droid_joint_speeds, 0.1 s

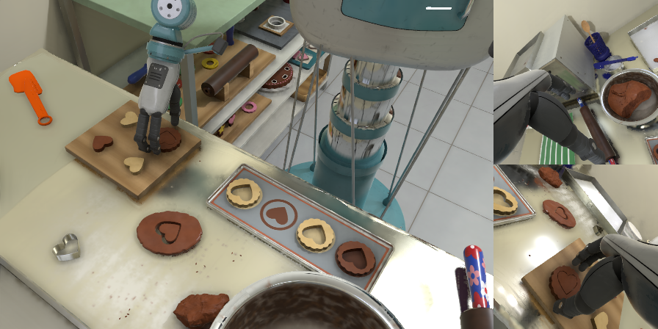R joints -6 80 -50 123 -14 -47 102, 286 -378 37, 1 0 -100, 98 -17 1, 65, tips 15 6 125, 21 87 125, 4 87 126. L joints 79 9 -50 101 37 -115 59, 512 38 407, 0 0 -100, -100 0 0, 96, tips 15 12 123, 21 -106 124, 4 -106 125. Torso joints 361. Base. Camera 848 -120 640, -65 -12 -75, -21 98 3

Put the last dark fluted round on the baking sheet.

[-0.03, -0.03, -0.01, -0.04, -0.07, 0.02, 0.03, 0.32, 0.000, 0.000, 0.000, 0.000, 0.000, 0.000, 0.000, 0.000, 0.000, 0.00, 0.00, 0.00, 0.00, 0.00, 0.00, 0.00, 0.00, 0.000, 0.000, 0.000, 0.000, 0.000, 0.000, 0.000, 0.000, 0.000, 0.000, 0.000, 0.000, 0.00]
